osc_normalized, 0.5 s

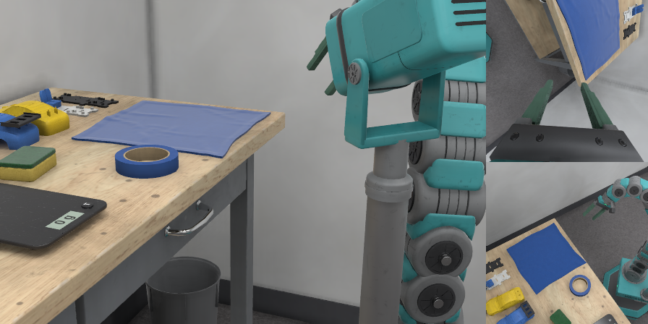R 439 -26 1029, 52 26 -81, 80 18 57, 57. Camera -732 643 1325, 87 -37 -33, -39 -92 0

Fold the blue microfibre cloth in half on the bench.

[0.244, 0.168, 0.163, 0.442, 0.004, -0.297, -0.27]
